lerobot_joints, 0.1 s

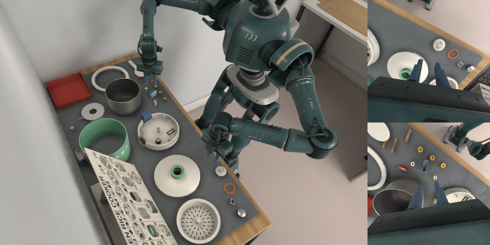R joints 92 49 -103 111 87 -79 17, 424 -201 142, 0 0 -100, -70 71 0, 29. L joints 78 64 -86 115 82 -86 61, 402 280 144, 0 0 -100, -18 98 0, 31. Torso joints 449. Base. Camera 818 647 1046, -35 -50 -79, -85 53 5
{"right_j1.pos": 92.4, "right_j2.pos": 49.1, "right_j3.pos": -103.1, "right_j4.pos": 111.0, "right_j5.pos": 87.5, "right_j6.pos": -79.1, "right_j7.pos": 17.2, "right_grip.pos": 26, "left_j1.pos": 78.0, "left_j2.pos": 64.4, "left_j3.pos": -85.7, "left_j4.pos": 115.4, "left_j5.pos": 82.4, "left_j6.pos": -86.5, "left_j7.pos": 61.4, "left_grip.pos": 28, "t1.pos": 448.6, "forward.pos": 0.0, "left.pos": 0.0, "turn_left.pos": 0.0}

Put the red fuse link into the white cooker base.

{"right_j1.pos": 92.4, "right_j2.pos": 49.0, "right_j3.pos": -103.1, "right_j4.pos": 110.9, "right_j5.pos": 87.5, "right_j6.pos": -79.1, "right_j7.pos": 17.2, "right_grip.pos": 26, "left_j1.pos": 78.0, "left_j2.pos": 64.5, "left_j3.pos": -85.7, "left_j4.pos": 115.3, "left_j5.pos": 82.4, "left_j6.pos": -86.4, "left_j7.pos": 61.2, "left_grip.pos": 28, "t1.pos": 448.6, "forward.pos": -0.9, "left.pos": 0.0, "turn_left.pos": 3.4}
